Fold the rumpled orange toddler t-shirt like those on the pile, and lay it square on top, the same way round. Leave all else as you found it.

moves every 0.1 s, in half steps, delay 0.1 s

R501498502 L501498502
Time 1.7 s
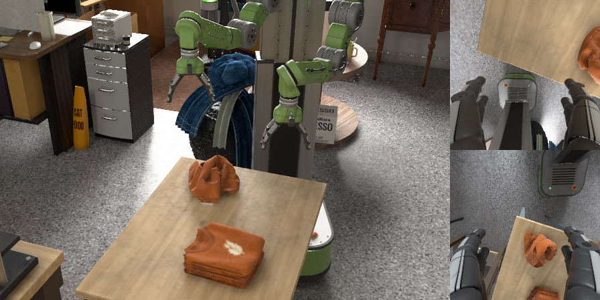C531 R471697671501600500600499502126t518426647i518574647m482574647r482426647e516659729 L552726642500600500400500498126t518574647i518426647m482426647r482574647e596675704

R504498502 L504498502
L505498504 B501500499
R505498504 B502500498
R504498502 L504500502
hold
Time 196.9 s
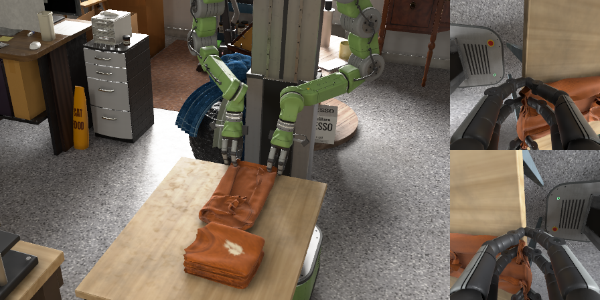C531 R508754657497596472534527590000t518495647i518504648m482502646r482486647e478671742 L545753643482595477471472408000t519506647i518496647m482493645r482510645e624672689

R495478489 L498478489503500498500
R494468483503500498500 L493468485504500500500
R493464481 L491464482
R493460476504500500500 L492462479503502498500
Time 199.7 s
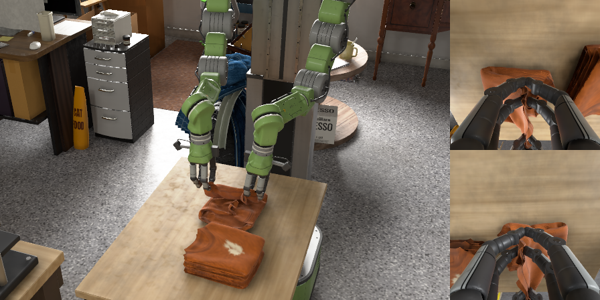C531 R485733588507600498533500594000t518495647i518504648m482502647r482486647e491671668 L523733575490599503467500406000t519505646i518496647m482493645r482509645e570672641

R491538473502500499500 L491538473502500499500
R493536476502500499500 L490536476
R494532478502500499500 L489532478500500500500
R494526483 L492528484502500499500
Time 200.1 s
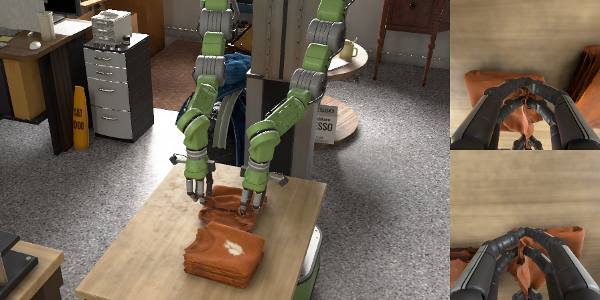C531 R483742582508600501533497594000t518495647i518504648m482502647r482486647e489667659 L521741569491599506467502406000t519505646i518496647m482493645r482509645e565668633

R494520487500500500500 L497524488
R497512495 L500514493
R500502500 L500504500
hold
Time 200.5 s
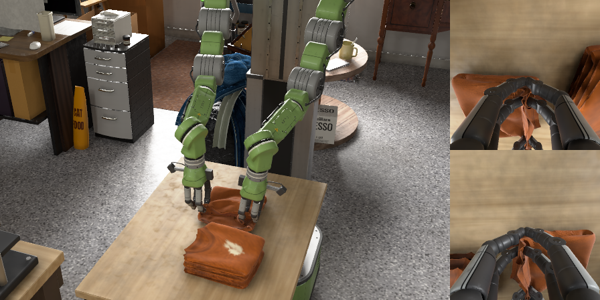C531 R482746579508600502533496594000t518495647i518504648m482502647r482486647e488664653 L520745566492599507467504406000t519505646i518496647m482493645r482509645e563665628

hold
L501498502
hold
hold
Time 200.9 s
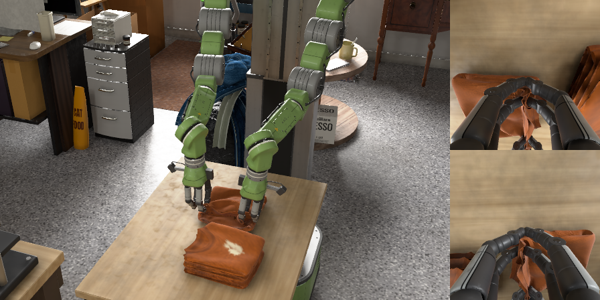C531 R482745580508600501533496594000t518495647i518504648m482502647r482486647e488664654 L520745567492599506467503406000t519505646i518496647m482493645r482509645e563665628

hold
hold
R502496503
hold
hold
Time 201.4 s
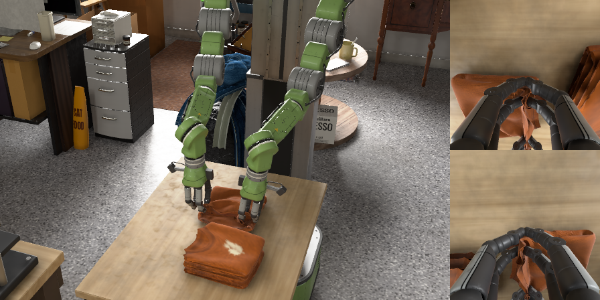C531 R482745580508600501533496594000t518495647i518504648m482502647r482486647e488664654 L520745566492599506467503406000t519505646i518496647m482493645r482509644e563665628

hold
hold
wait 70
R498506501 L503502501
R497512499 L505506497
